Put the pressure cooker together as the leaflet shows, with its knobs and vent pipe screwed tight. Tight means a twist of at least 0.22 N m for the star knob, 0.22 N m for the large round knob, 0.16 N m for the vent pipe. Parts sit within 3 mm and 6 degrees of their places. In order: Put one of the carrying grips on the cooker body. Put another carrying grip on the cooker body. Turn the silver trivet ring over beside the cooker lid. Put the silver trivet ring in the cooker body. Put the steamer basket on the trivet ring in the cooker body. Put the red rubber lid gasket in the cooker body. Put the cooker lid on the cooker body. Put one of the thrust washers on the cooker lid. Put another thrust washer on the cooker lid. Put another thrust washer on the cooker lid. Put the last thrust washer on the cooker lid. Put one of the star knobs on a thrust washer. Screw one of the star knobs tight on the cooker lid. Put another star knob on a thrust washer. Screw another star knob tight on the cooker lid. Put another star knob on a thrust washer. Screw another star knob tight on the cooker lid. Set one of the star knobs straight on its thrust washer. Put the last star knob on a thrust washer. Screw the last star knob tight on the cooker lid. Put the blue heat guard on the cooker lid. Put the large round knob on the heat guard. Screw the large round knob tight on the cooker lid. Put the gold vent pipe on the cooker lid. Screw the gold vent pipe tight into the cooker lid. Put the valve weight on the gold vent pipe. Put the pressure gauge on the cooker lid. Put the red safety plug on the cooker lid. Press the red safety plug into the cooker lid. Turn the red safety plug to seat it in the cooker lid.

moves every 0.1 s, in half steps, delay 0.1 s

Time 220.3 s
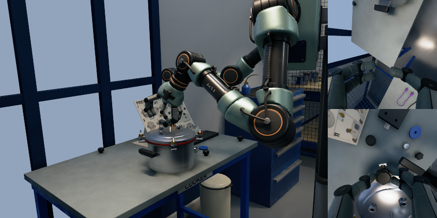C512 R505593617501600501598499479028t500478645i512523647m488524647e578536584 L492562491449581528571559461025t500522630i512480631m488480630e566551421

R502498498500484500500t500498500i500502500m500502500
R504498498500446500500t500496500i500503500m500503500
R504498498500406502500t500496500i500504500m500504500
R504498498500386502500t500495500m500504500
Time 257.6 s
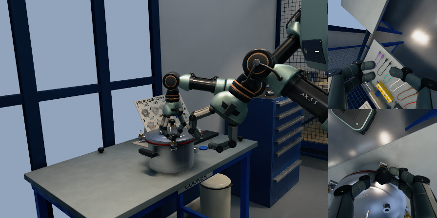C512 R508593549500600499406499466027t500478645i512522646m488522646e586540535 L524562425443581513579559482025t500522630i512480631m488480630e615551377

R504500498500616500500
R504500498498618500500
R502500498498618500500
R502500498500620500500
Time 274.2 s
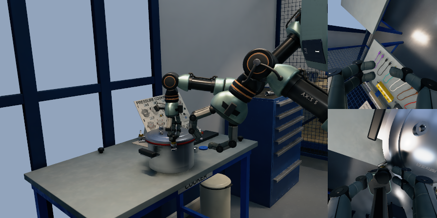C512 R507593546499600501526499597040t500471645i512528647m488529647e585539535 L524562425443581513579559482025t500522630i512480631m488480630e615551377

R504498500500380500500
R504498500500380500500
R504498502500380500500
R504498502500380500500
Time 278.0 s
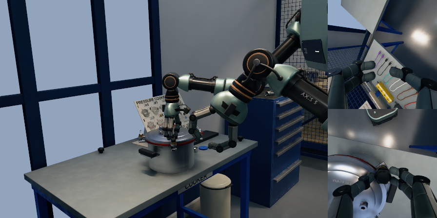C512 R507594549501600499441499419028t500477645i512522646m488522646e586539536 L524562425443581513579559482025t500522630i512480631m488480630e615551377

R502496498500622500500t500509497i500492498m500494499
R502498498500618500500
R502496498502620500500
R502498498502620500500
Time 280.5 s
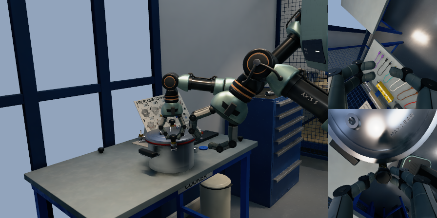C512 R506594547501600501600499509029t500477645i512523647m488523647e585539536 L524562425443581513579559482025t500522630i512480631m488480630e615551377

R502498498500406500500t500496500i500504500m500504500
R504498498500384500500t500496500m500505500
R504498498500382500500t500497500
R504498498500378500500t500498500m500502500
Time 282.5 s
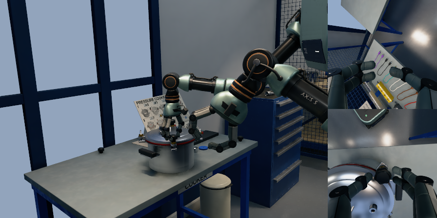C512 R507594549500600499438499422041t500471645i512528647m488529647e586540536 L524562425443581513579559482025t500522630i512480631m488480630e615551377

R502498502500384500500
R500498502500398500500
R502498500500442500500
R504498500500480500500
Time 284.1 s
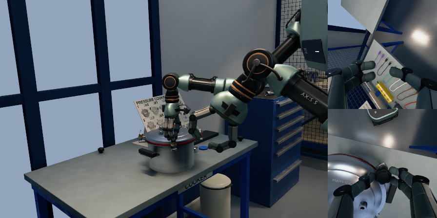C512 R507594549501600499443500418027t500477645i512521647m488521647e586539536 L524562425443581513579559482025t500522630i512480631m488480630e615551377

R504498500500608502500
R504496498500610500500
R504496498500610500500m500489497
R504498498500610500500t500515495i500487496
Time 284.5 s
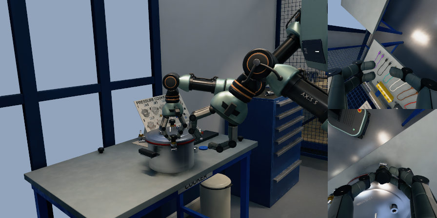C512 R508594549500600499402499482026t500478645i512521647m488521646e586540536 L524562425443581513579559482025t500522630i512480631m488480630e615551377

R504496498500610500500t500514496i500488497
R502496498500606500500t500516495i500487496m500488496
R502498498500606500500m500487496
R502498498500608500500t500515494
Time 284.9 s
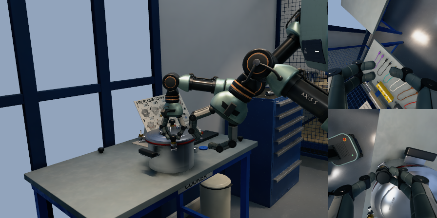C512 R508594548499600500418499557026t500478645i512522647m488521647e586540535 L524562425443581513579559482025t500522630i512480631m488480630e615551377

R502498500500608500500
R500498500500610500500
R500498500500610500500
R500496500500600500500
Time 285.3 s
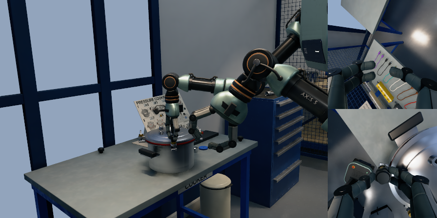C512 R508594547499600500482499598026t500478645i512522647m488521647e585539535 L524562425443581513579559482025t500522630i512480631m488480630e615551377

R502496500500566500500t500513495i500488496m500489496
hold
hold
R502496500t500514495i500487496m500488496
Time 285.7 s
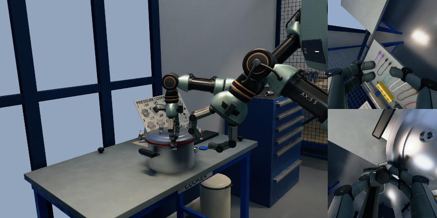C512 R507594547500600501520499598026t500478645i512521647m488521646e585539535 L524562425443581513579559482025t500522630i512480631m488480630e615551377

R502496500500502502500t500519493i500484495m500485495
R502496500500508502500t500523490i500481493m500482493
R502496500500516500500
R502498500500536500500
R502498500500550500500i500481493
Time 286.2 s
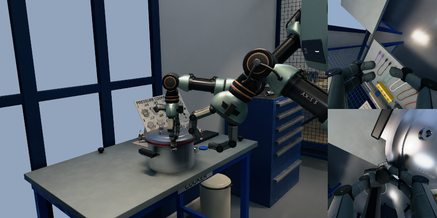C512 R507594546499600501526499597026t500478645i512521647m488521646e585539535 L524562425443581513579559482025t500522630i512480631m488480630e615551377

R502498500500538500500t500520492i500483494m500483494
Rt500516494i500486495m500487496
Rt500517494i500485495m500486496
Rt500519492i500483494m500484494
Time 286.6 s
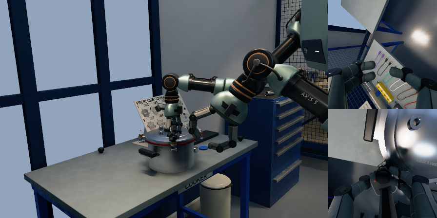C512 R507594546500600501549499587026t500478645i512521647m488521646e585539535 L524562425443581513579559482025t500522630i512480631m488480630e615551377

R502498500500504500500t500523490i500481493m500481493
R502498500500528500500
R502496500500550500500
R502496500500542500500
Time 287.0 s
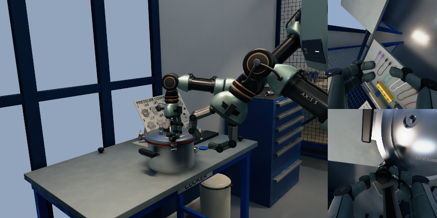C512 R507594546500600501560499580025t500478645i512521647m488521646e585539535 L524562425443581513579559482025t500522630i512480631m488480630e615551377

hold
hold
hold
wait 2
R502496498
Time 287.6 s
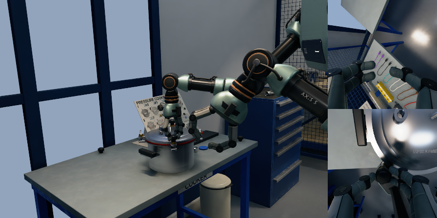C512 R506594546500600502569499572025t500478645i512521647m488521646e585539535 L524562425443581513579559482025t500522630i512480631m488480630e615551377

R502494498
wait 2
R502494500500530502500
R502494500500554502500
R502494500500544500500
hold
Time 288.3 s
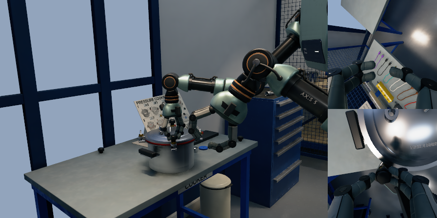C512 R506594546500600501581499558025t500478645i512521647m488521646e585539535 L524562425443581513579559482025t500522630i512480631m488480630e615551377

hold
hold
hold
R502494500500530502500
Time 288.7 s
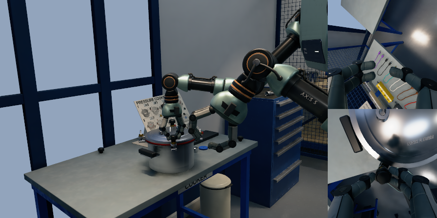C512 R506594547501600501585499552025t500478645i512521647m488521646e585539535 L524562425443581513579559482025t500522630i512480631m488480630e615551377

R502494500500554502500
R502494500500544500500
hold
hold
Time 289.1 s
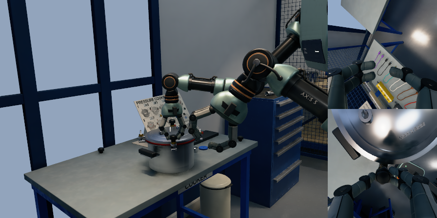C512 R506594547501600501596499528025t500478645i512521647m488521646e585539535 L524562425443581513579559482025t500522630i512480631m488480630e615551377

hold
hold
R502494500500524502500
R502494500500544502500
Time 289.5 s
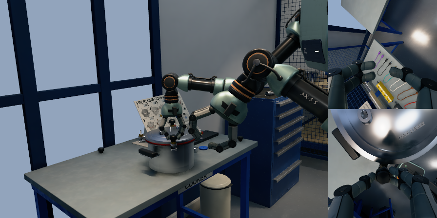C512 R506594547501600501596499527025t500478645i512521647m488521646e585539536 L524562425443581513579559482025t500522630i512480631m488480630e615551377

R502494500500534500500
R502494500500514500500
hold
hold
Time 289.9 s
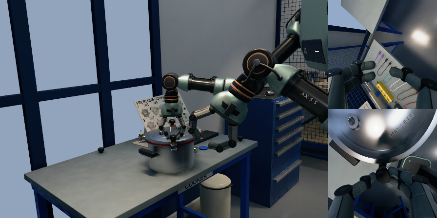C512 R506594547501600501600499507022t500481644i512519646m488520646e585539536 L524562425443581513579559482025t500522630i512480631m488480630e615551377

R502496498500498500500t500515494i500487496m500487496
Rt500505499i500496499m500496499
R502496498500496500500t500499500i500501500m500501500
R502496498500486500500t500498500i500502500m500502500
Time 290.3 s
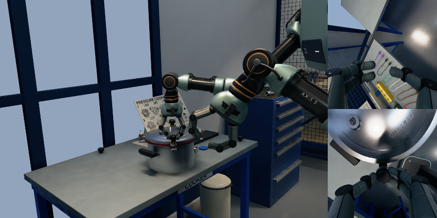C512 R505594547501600501600499508022t500481645i512520647m488520646e585539536 L524562425443581513579559482025t500522630i512480631m488480630e615551377

R504498498500446500500t500497500i500502500m500503500
R504498498500406500500t500496500i500503500m500504500
R504500500500384500500t500494500i500506500m500506500
R504498500500380500500t500494501i500506500
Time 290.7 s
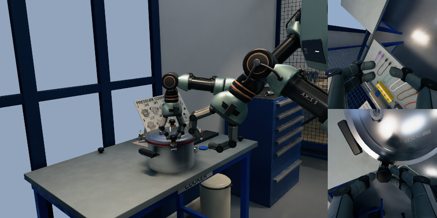C512 R506593546500600501585499553030t500477645i512524647m488524647e585539535 L524562425443581513579559482025t500522630i512480631m488480630e615551377

R504498500500380500500
R504498500500378500500t500497501
R504498500500380500500t500498500m500501500
R506498501500380500500
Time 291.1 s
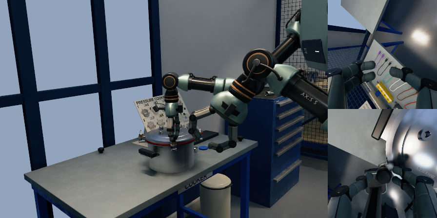C512 R507593546499600501514499599040t500471646i512529647m488528647e585539535 L524562425443581513579559482025t500522630i512480631m488480630e615551377

R506498501500380500500
R504498500500388500500
R504498500500426500500
hold
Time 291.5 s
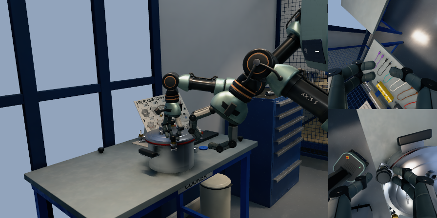C512 R508593547499600500438499579041t500470646i512529647m488528647e586539535 L524562425443581513579559482025t500522630i512480631m488480630e615551377

R502498502
R502498502500500500500
hold
hold
hold
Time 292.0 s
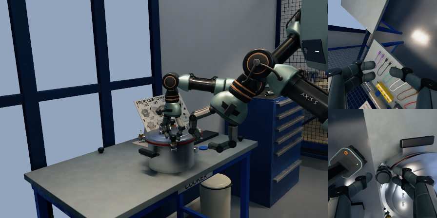C512 R508594547499600500434499575041t500470646i512529647m488528647e586539535 L524562425443581513579559482025t500522630i512480631m488480630e615551377

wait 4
R502500500t500505500i500495500m500495500
hold
R502498502498502500500t500505500i500494500m500495500
R504498502498506500500t500505500i500494500m500495500
R504498502500512500500t500505500i500494500m500501500
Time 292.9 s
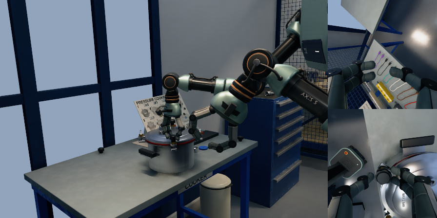C512 R508594547499600500435500576032t500475645i512524647m488524647e585539535 L524562425443581513579559482025t500522630i512480631m488480630e615551377

R504498500500516500500t500500499i500494500m500501500
R504498500500512500500t500503499i500497499m500497499
Rt500507498i500495498m500493499
Rt500509497i500494497m500493498
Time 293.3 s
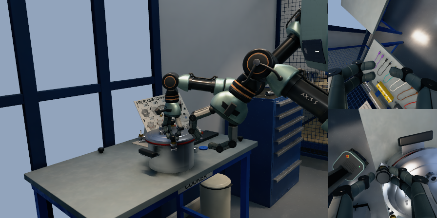C512 R508594547499600500441500581030t500476645i512522648m488524647e585539535 L524562425443581513579559482025t500522630i512480631m488480630e615551377

Rt500507498i500495498m500495499
R504498500500502500500t500509497i500492497m500493498
R504498500500508500500t500516494i500487495m500487496
R504498500500516500500t500523491i500482494m500482494
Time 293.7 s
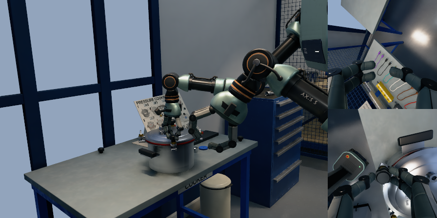C512 R508594547499600500443500582027t500478645i512521646m488523646e586539535 L524562425443581513579559482025t500522630i512480631m488480630e615551377

R504498500500532500500i500482494
R502496502500542500500i500483494m500483494
R502498502500532500500t500520491m500483494
Ri500484494
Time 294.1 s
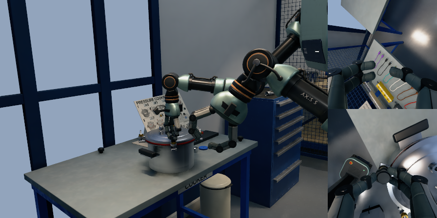C512 R508594547499600500462500593020t500482644i512518646m488520646e585539535 L524562425443581513579559482025t500522630i512480631m488480630e615551377

hold
hold
hold
R506498503500528502500
R506498503500552500500
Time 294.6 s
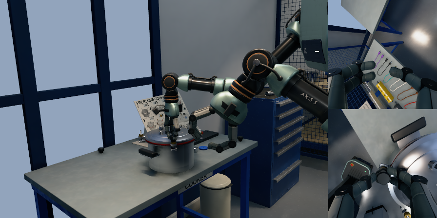C512 R507594547499600500466500594021t500481644i512517646m488521646e585539535 L524562425443581513579559482025t500522630i512480631m488480630e615551377

R506500503500544500500
hold
hold
R510498503m500481494
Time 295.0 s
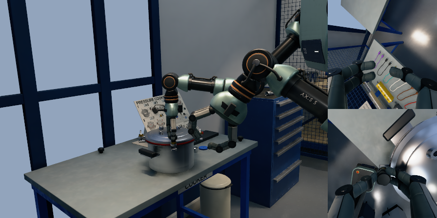C512 R507594546498600500490500600018t500482644i512515645m488521646e585539535 L524562425443581513579559482025t500522630i512480631m488480630e615551377

hold
Rt500520491
R510498503500504498500
R510498501500528498500
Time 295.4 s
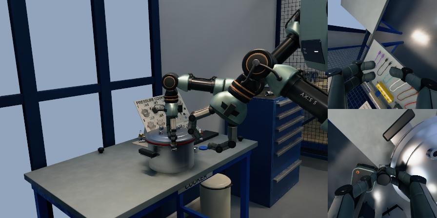C512 R507594546498600500490499600018t500482644i512515645m488521647e585539535 L523562425443581513579558482025t500522630i512480631m488480630e615551377

R508498501500552500500
R508498503500542500500i500487495
Rt500519492m500479493
R510498501i500490496m500479492
